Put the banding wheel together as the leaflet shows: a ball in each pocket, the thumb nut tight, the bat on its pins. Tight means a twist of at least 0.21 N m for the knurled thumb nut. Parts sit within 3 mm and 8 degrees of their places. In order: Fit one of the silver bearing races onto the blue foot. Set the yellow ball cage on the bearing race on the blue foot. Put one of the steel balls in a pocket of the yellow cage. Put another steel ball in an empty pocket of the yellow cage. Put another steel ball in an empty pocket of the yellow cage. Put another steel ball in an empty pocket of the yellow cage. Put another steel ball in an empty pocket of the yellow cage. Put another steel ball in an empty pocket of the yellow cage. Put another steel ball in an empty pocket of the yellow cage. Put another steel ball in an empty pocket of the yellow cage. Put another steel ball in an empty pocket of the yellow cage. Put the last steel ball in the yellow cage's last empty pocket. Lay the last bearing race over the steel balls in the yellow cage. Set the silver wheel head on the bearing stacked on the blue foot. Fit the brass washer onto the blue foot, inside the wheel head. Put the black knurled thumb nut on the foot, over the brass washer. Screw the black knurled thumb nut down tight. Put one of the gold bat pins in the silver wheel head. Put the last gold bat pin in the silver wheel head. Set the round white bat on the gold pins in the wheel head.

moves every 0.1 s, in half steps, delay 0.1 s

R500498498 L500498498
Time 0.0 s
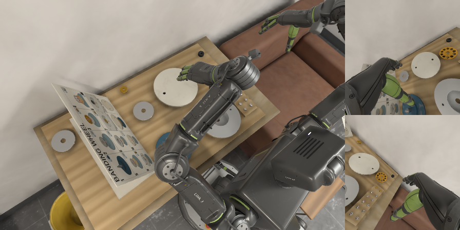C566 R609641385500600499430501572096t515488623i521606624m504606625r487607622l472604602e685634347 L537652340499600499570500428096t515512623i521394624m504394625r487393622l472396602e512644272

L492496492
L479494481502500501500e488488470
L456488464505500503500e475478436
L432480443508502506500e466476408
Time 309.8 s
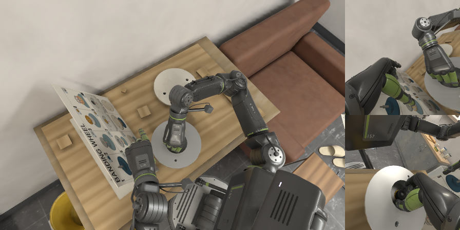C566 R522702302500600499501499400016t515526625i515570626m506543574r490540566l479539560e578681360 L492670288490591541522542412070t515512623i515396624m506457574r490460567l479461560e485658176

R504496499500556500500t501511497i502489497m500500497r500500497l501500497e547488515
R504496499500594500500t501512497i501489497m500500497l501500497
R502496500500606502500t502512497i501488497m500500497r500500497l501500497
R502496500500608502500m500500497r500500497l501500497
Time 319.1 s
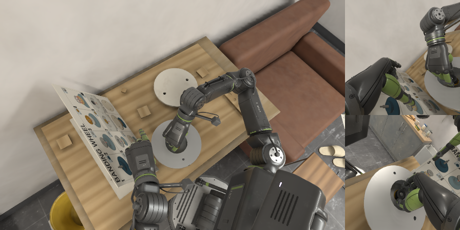C566 R522702302501600500437500422013t515528624i518567625m506545562r490542557l478542551e593676364 L492670288490591541522542412070t515512623i515396624m506457574r490460567l479461560e485658176

R501496498498572500500
R502496500500572500500
R500496500500572500500
R502496500500572502500
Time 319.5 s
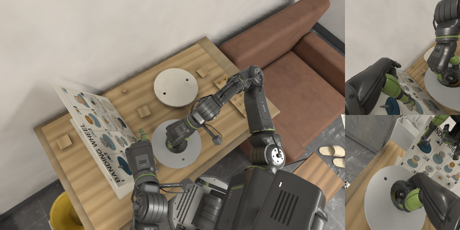C566 R522702302501600499406500466013t517528624i515567625m506545562r489542556l478542551e596672364 L493670288490591541522542412070t515512623i515396624m506457574r490460567l479461560e485658176

R501496498500572502500e473458484
R501496498500574500500
R502494500500574500500
R502496500500572500500
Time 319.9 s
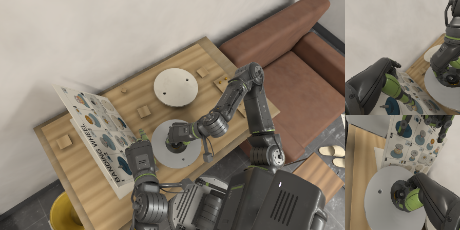C566 R522702302500600500404500527014t515528624i515567625m506545562r489542556l478542551e588663359 L492670288490591541522542412070t515512623i515396624m506457574r490460567l479461560e485659176

R502496500500570500500
R502496501500554500500
R504498501500482500500
R504498501500464500500t511525491i504475491r500501500
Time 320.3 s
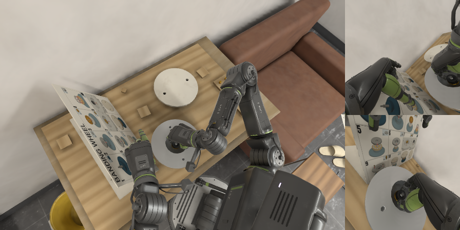C566 R522702301500600500417500556013t510528623i515567625m506545562r489542556l478542551e582659356 L492670288490591541522542412070t515512623i515396624m506457574r490460567l479461560e485659176

hold
hold
Rt506526491
hold
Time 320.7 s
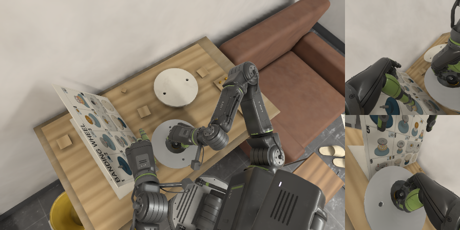C566 R522702302500600500410500544014t515528624i516567625m506545562r490543556l478542551e583660357 L493670288490591541522542412070t515512623i515396624m506457574r490460567l479461560e485659176

hold
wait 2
R502498500500510500500
R502498500500518500500
R501498498500522500500
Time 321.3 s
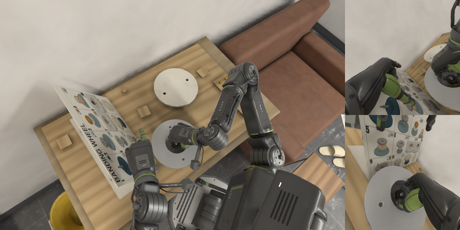C566 R522702302500600500412500548014t514528624i516567625m506545562r490543556l478542551e582659356 L493670288490591541522542412070t515512623i515396624m506457574r490460567l479461560e485659176

R502498500500522500500
hold
Rt510525492
R504498499500502500500
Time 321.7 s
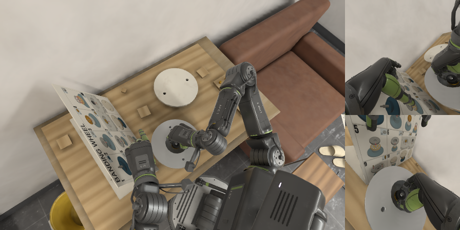C566 R522702302500600500418500558013t511528623i517567625m506545562r490543556l478542551e579658355 L492670288490591541522542412070t515512623i515396624m506457574r490460567l479461560e485659176

Rt512526491
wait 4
Rt513526491
hold
hold
R502498500
hold
hold
Rt514526491i502475491
hold
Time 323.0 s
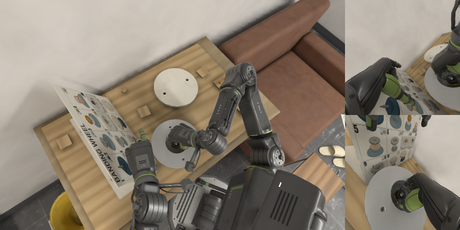C566 R522702302500600500418500557014t513527624i517567625m506545562r490543556l478542551e579658355 L493670288490591541522542412070t515512623i515396624m506457574r490460567l479461560e485659176

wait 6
Rt515526490i503476491
hold
hold
hold
hold
hold
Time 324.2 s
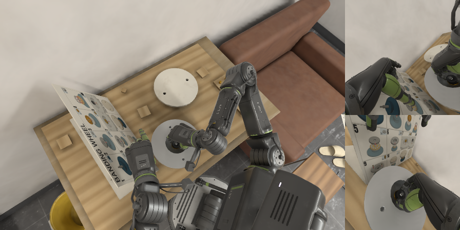C566 R522702302500600500418500557014t515527624i517567625m506545562r490543556l478542551e579658355 L493670288490591541522542412070t515512623i515396624m506457574r490460567l479461560e485659176

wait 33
R501496498500498500500t512524492i502477492
R501494498500492500500t506511497i500490497
R501486498t500499500i500501500e510490499
R503476497t500497500i500503500e507484496
